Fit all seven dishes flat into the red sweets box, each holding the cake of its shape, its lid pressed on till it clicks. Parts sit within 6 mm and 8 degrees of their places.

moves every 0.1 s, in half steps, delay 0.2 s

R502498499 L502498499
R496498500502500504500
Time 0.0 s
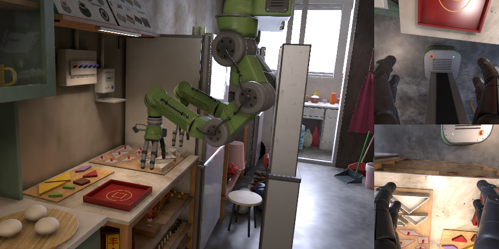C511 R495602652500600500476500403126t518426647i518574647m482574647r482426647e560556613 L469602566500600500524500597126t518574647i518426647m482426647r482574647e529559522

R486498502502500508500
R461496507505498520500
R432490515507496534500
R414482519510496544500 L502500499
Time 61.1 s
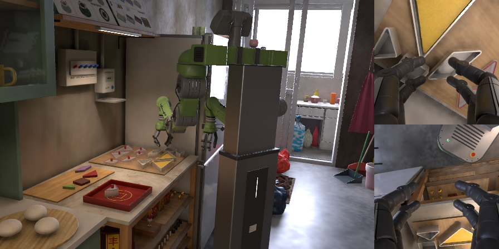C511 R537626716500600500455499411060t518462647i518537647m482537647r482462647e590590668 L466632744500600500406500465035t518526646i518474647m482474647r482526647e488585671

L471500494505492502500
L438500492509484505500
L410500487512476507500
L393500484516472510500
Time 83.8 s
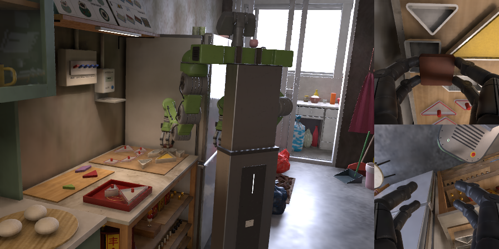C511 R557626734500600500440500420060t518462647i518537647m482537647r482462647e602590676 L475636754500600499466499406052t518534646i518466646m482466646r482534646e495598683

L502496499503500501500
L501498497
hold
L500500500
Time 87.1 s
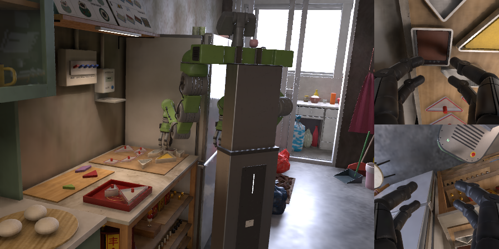C511 R557626733500600500440500420060t518462647i518537647m482537647r482462647e602590676 L468636759495600502467500406042t518529647i518471646m482471646r482529647e494597686

L391490512507500514500t500501501i500498501m500498501r500502501
L392496511507500514500
L391498512506500517500
L391498512506500517500
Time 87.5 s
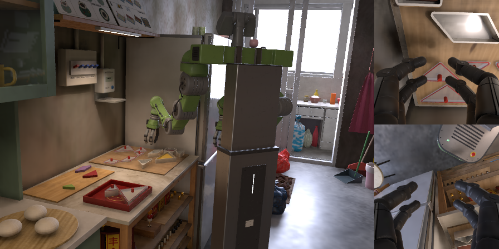C511 R557626733500600500440500420060t518462647i518537647m482537647r482462647e602590676 L446633761487599505467500406033t518525646i518476646m482476646r482524646e485592690

L391498512508500516500
L393498513508500516500
L398500513505500515500
L412498511506500513500
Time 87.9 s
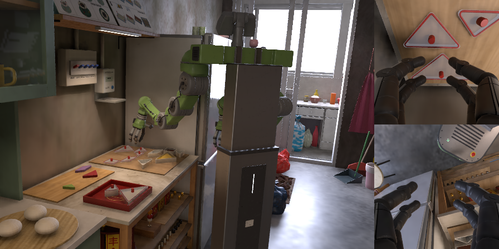C511 R557626733500600500440500420060t518462647i518537647m482537647r482462647e602590676 L419633765474596509467500406036t518526647i518474646m482474646r482526647e476586694

L443498505505500511500
L472498502
L491498500
hold
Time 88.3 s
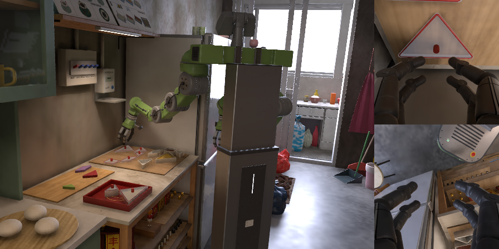C511 R557626733500600500440500420060t518462647i518537647m482537647r482462647e602590676 L402634767467594511467499406036t518526647i518474646m482474646r482526647e468577697

hold
hold
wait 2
L502496499
hold
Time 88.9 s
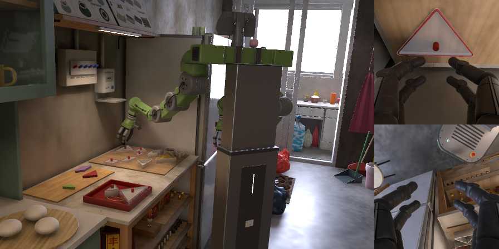C511 R557626733500600500440500420060t518462647i518537647m482537647r482462647e602590676 L401633767467594511467500406036t518526647i518474646m482474646r482526647e467577697

hold
L502498499
hold
Lt500498500i500501500m500501500r500498500
L502502499t500495500i500504500m500505500r500495500
L502508499t500495500r500495500
L502518499t500495500i500504500m500505500r500495500
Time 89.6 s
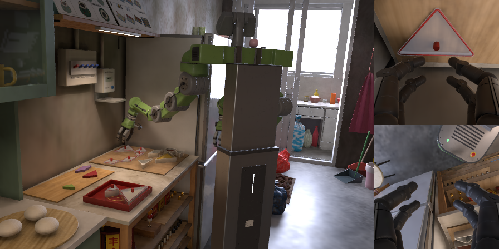C511 R557626733500600500440500420060t518462647i518537647m482537647r482462647e602590676 L401633768467594511467500406035t518526647i518474646m482474646r482526647e467577697

L501528497t500495500i500504500m500505500r500495500
L503534496501500497500t500495500i500504500m500505500r500495500
L502532499t500495500i500504500m500505500r500495500
L502524499t500495500i500504500m500505500r500495500
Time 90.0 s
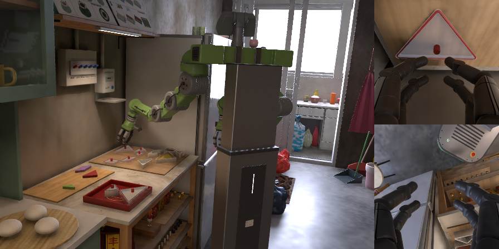C511 R557626733500600500440500420060t518462647i518537647m482537647r482462647e602590676 L401637768467594511467500406024t518519647i518479646m482480646r482520647e467576697

L503516496t500495500i500504500m500505500r500495500
L503508496t500495500i500504500m500505500r500495500
L502500499t500495500i500504500m500505500r500494500
Lt500500499i500502500m500505500r500494500
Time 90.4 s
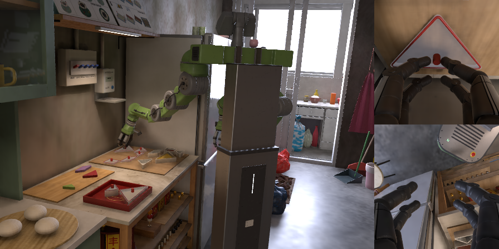C511 R557626733500600500440500420060t518462647i518537647m482537647r482462647e602590676 L401643768468594512467500406013t518513647i518483646m482486647r482514647e466576698

Lt500501500i500499500m500505500r500494500
Lm500505500r500495500
Lt500496498i500506498m500505497r500495497
Lt500483492i500524489m500522488r500478487
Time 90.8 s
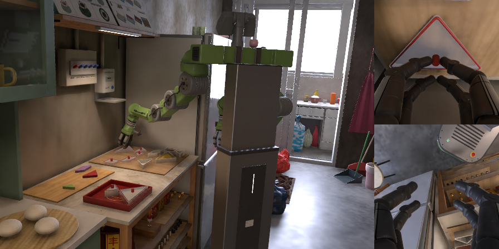C511 R557626733500600500440500420060t518462647i518537647m482537647r482462647e602590676 L401644768468594512467500406011t518512647i518485647m482492647r482507647e466575698

Lt500472484i500538477m500535474r500464473
Lt500475486i500536479m500533477r500467476
L501490497t500482490i500527486m500525485r500475484
L503478496t500487493i500521490m500518490r500481489
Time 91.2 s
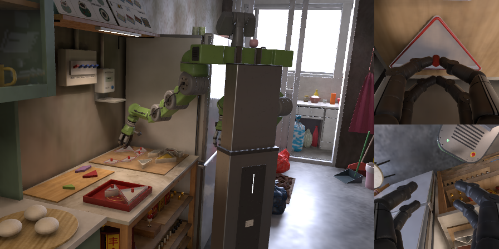C511 R557626733500600500440500420060t518462647i518537647m482537647r482462647e602590676 L401644768468594512467500406007t518510646i518487646m482495645r482504645e466575698

L510462493
L522450485
L547454469t500483492i500525488m500523487r500477487
L574468452t500479489i500529484m500527483r500473482
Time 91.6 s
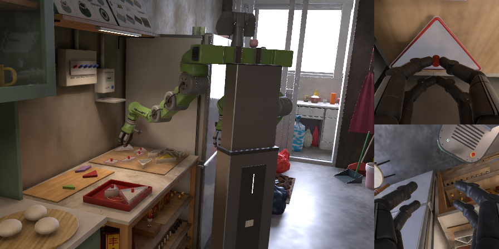C511 R557626733500600500440500420060t518462647i518537647m482537647r482462647e602590676 L402640767468594512467501406007t518510646i518487646m482494645r482505645e467577697

L590484442t500476487i500533481m500531480r500469479
L597494439t500474485i500537477m500534476r500465475
L599500438t500472483i500540473m500537472r500462471
L601500437t500471481i500542470m500539469r500461468
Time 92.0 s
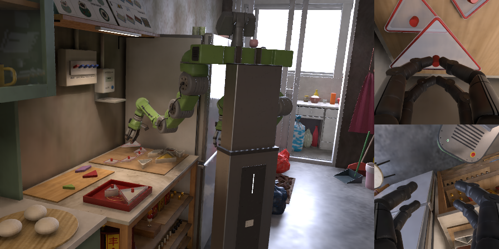C511 R557626733500600500440500420060t518462647i518537647m482537647r482462647e602590676 L413633760467594513467501406006t518510646i518487646m482495645r482504645e477592687

L598500436m500539470r500461469
L598502436
L599502438
L599500438
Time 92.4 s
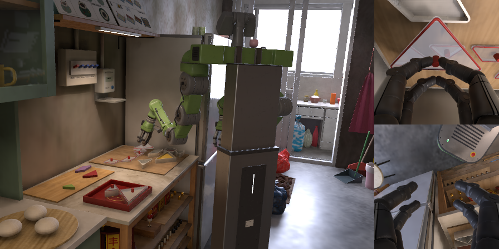C511 R557626733500600500440500420060t518462647i518537647m482537647r482462647e602590676 L437632744467594513467501406005t518509645i518487646m482495645r482504645e490603673

L594500438
L588502443
L566502458
L540502472
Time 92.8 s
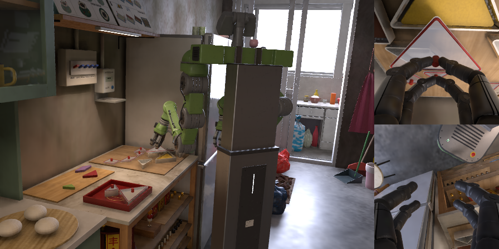C511 R557626733500600500440500420060t518462647i518537647m482537647r482462647e602590677 L458632731467594513467501406005t518509645i518487646m482495645r482504645e501608658

L518500487
Lt500475486i500537476m500534476r500466475
Lt500481490i500530483m500527483r500473482
Lt500487494i500522490m500519490r500481490
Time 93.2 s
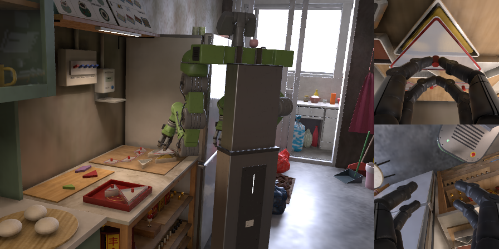C511 R557626733500600500440500420060t518462647i518537647m482537647r482462647e602590677 L468632724467594512467501406005t518509645i518487646m482495645r482504645e505609651

Lt500487494i500521490m500518490
hold
L503500496
L505504496
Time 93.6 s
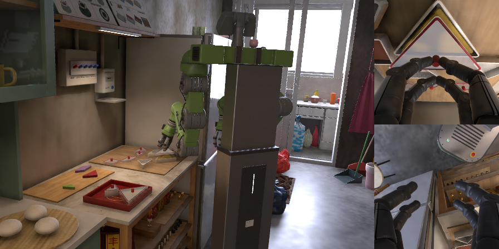C511 R557626733500600500440500420060t518462647i518537647m482537647r482462647e602590677 L468632725468594512467500406007t518510646i518487646m482494645r482505646e505609651

L506506495
L510508493
L512510492499500498500
L508510494
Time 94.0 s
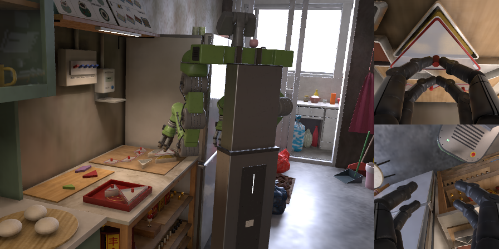C511 R557626733500600500440500420060t518462647i518537647m482537647r482462647e602590677 L469633724468594512467500406007t518510646i518487646m482494645r482505646e505610650

L505512496
L504514498
L504514498
L501512497
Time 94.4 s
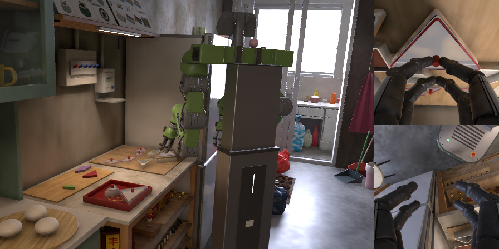C511 R557626733500600500440500420060t518462647i518537647m482537647r482462647e602590677 L470636723468594511467500406007t518510646i518487646m482494645r482505646e506610648

L501512497
L499512498
L501512497t500485493i500523489m500520489r500479488
L501514497t500482490i500527485m500525485r500475484
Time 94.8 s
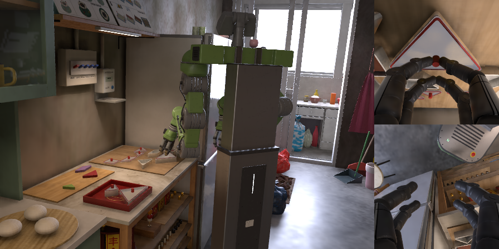C511 R557626733500600500440500420060t518462647i518537647m482537647r482462647e602590677 L471639723468594511467500406007t518510646i518487646m482494645r482505646e506611647

L499516498t500479488i500532481m500529481r500470480
Lt500476486i500535478m500533477r500467476
Lt501473483i500538475m500536473r500464472
Lt501470481i500541471m500539469r500461468
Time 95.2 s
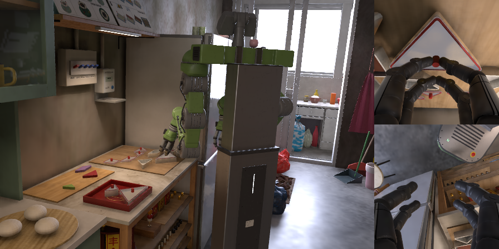C511 R557626733500600500440500420060t518462647i518537647m482537647r482462647e602590677 L471639723468594512467501406006t518510645i518488645m482494645r482504645e506611647

Lm500539470r500461469
L501510497
L501498497
L495476498
L483444501501496502500t500472483i500540473m500537472r500462471
L462428509501490502500r500463471e482486551
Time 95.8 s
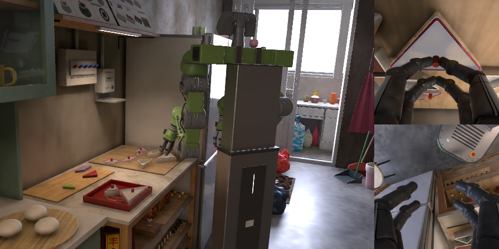C511 R557626733500600500440500420060t518462647i518537647m482537647r482462647e602590677 L471639723469594511467500406005t519509645i518488645m482495645r482504645e506611647

L428440516500482500500t499471481i500541471m500539470r500461469
L398460524500476500500
L382482522500474500500
L382494507500474500500
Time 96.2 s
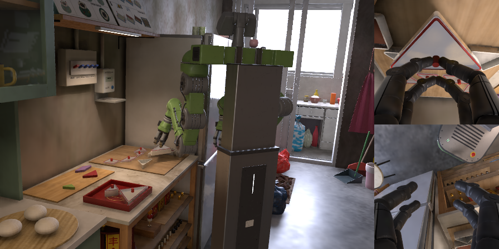C511 R557626733500600500440500420060t518462647i518537647m482537647r482462647e602590677 L459626726467594508476500403005t518509645i518488645m482495645r482504645e502608657

L389496471501474502500
L399494435501472502500
L411494414501472502500
L420494405501474502500
